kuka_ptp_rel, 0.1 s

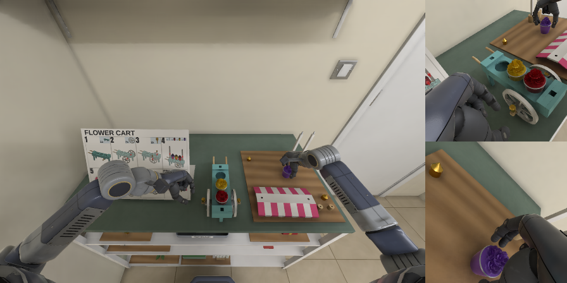R joints 67 55 -75 90 40 -68 15, 550 -355 50, -1 -9 -100, 100 -1 -1, 58, tips 15 11 124, 24 83 125, 6 84 125, -10 40 66, -21 39 59. L joints 66 55 -82 126 65 -72 35, 374 81 137, -18 -36 -91, -90 43 0, 14, tips 15 -26 124, 15 -68 126, 7 -44 74, -10 -40 66, -22 -40 59. Torso joints 540. Base. Head 0 41. Camera 117 0 608, 75 0 -66, 0 -100 0

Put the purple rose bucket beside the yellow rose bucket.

R: GRIP(49.7)
R: SET_index({index_x 0.0, index_y -1.1, index_z 0.0})
R: SET_middle({middle_x 0.0, middle_y -1.1, middle_z 0.0})
L: GRIP(14.6)
